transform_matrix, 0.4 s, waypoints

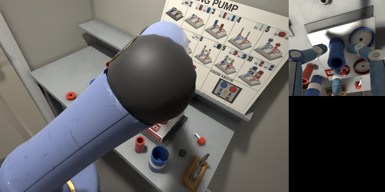R 501 -25 103, 0 0 -100, 64 -77 0, 43, tips 0 -30 146, 26 15 146, -26 15 146. Base. Camera 105 -231 589, 61 32 -73, 54 -84 8
matrix: 0.769 0.639 0.000 0.501 0.639 -0.769 -0.003 -0.025 -0.002 0.002 -1.000 0.103; gripper: 0.043; thumb: 0.000 -0.030 0.146; index: 0.026 0.015 0.146; middle: -0.026 0.015 0.146
base: 0.000 0.000 0.000

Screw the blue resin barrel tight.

matrix: 0.050 0.999 0.003 0.501 0.999 -0.050 -0.001 -0.024 -0.001 0.003 -1.000 0.103; gripper: 0.044; thumb: 0.000 -0.030 0.147; index: 0.026 0.014 0.146; middle: -0.025 0.015 0.146
